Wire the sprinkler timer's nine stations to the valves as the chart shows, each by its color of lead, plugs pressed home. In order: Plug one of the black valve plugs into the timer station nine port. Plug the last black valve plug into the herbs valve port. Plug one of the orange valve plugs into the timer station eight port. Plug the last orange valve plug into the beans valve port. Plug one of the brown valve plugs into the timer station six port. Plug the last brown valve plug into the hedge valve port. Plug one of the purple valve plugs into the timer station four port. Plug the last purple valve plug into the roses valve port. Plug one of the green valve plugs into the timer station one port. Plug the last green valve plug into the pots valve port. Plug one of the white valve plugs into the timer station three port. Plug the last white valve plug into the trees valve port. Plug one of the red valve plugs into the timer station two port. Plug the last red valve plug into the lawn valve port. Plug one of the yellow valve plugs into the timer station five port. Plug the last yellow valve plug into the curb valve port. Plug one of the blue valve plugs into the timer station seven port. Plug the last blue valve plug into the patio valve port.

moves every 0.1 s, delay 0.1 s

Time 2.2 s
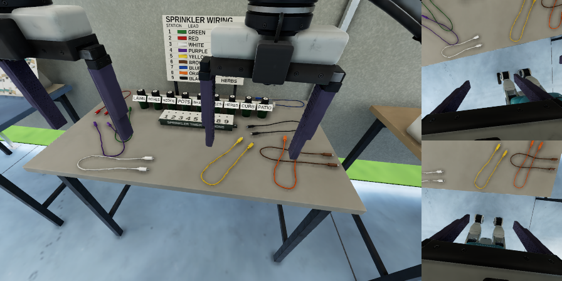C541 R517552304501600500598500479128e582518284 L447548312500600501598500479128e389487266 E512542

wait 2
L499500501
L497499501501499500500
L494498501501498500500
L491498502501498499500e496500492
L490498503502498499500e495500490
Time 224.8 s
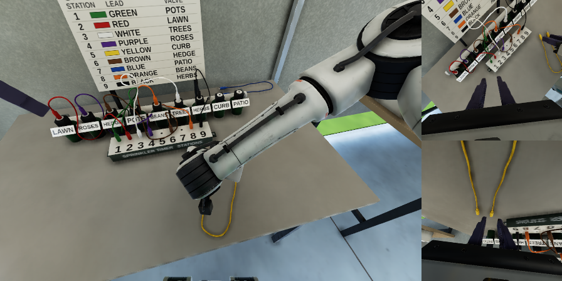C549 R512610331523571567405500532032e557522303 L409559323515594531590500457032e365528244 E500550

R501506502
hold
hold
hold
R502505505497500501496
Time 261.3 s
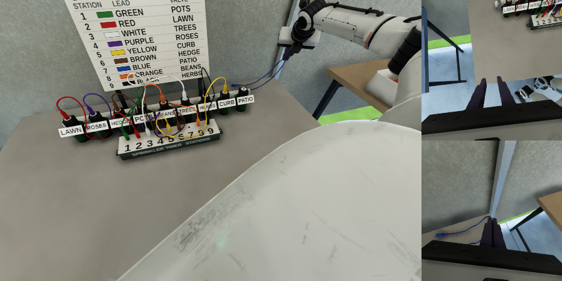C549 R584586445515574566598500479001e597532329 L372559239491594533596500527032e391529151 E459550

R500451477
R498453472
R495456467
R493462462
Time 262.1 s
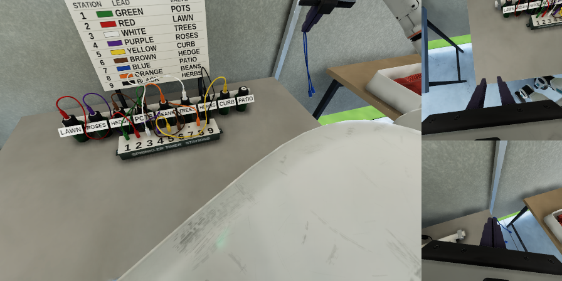C549 R580548414515574566598500479001e609536318 L372558239491594534596500527032e391528151 E459550

R496493481
R497497491
hold
hold
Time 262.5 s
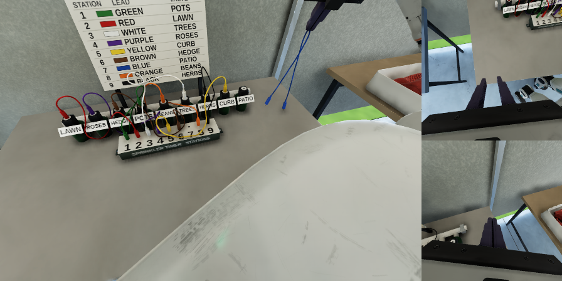C549 R579545407515574566598500478001e610539316 L372558239491594534596500527032e391528151 E459550

hold
hold
hold
hold
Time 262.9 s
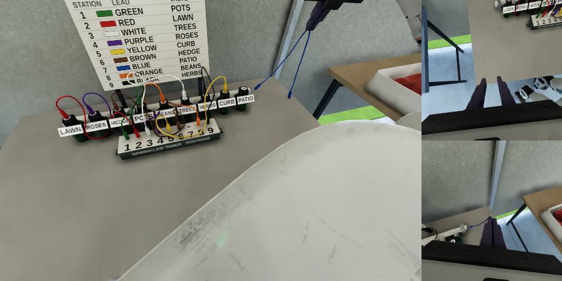C549 R579545407515574565598499479001e610539316 L372558239491594534596500527032e391528151 E459550

hold
hold
hold
hold
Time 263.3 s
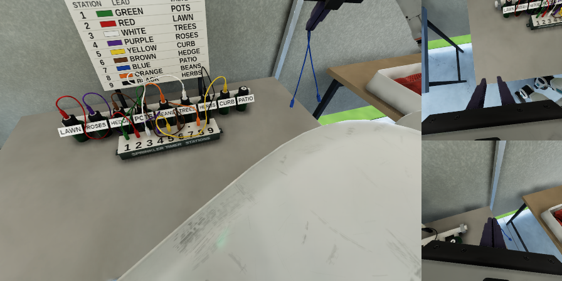C549 R579545407515574565598499479001e610539316 L372558239491594534596500527032e391528151 E459550

hold
hold
hold
hold
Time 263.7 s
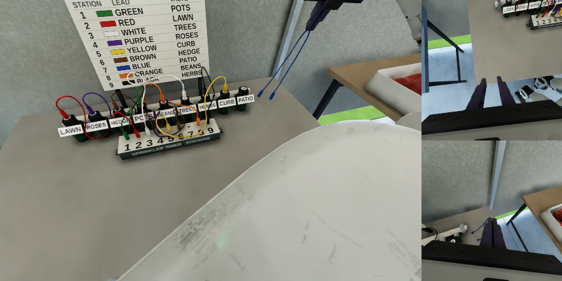C549 R579545407515574565598499479001e610539316 L372558239491594534596500527032e391528151 E459550

hold
hold
hold
hold
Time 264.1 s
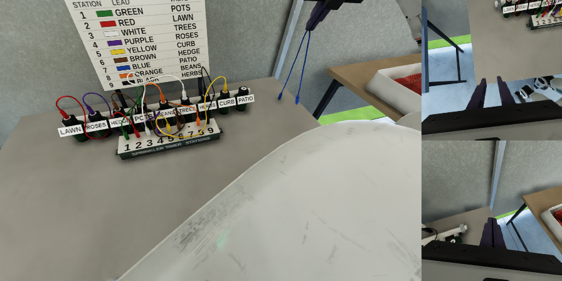C549 R579545407515574565598499479001e610539316 L372558239491594534596500527032e391528151 E459550

hold
hold
hold
hold
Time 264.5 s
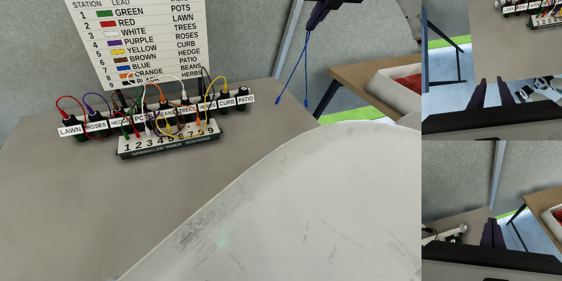C549 R579545407515574565598499479001e610539316 L372558239491594534596500527032e391528151 E459550

hold
hold
hold
hold
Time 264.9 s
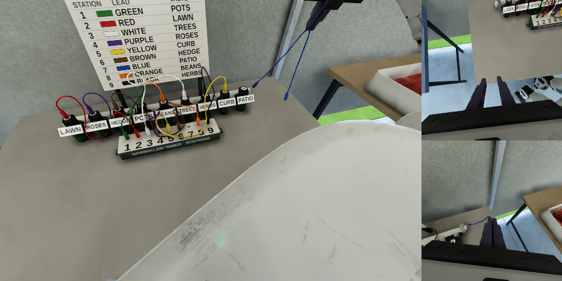C549 R579545407515574565598499479001e610539316 L372558239491594534596500527032e391528151 E459550

hold
hold
hold
hold
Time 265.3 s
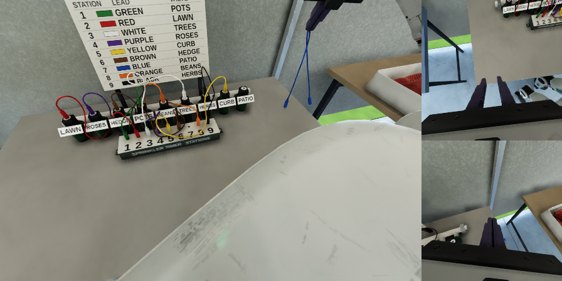C549 R579545407515574565598499479001e610539316 L372558239491594534596500527032e391528151 E459550

hold
hold
hold
hold
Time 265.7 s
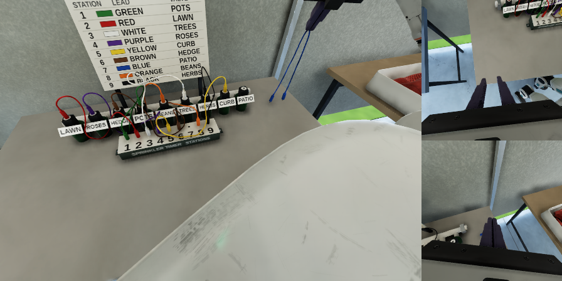C549 R579545407515574565598499479001e610539316 L372558239491594534596500527032e391528151 E459550

hold
hold
hold
hold
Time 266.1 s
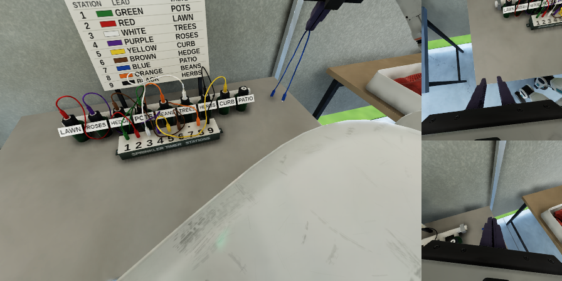C549 R579545407515574565598499479001e610539316 L372558239491594534596500527032e391528151 E459550

hold
hold
hold
hold
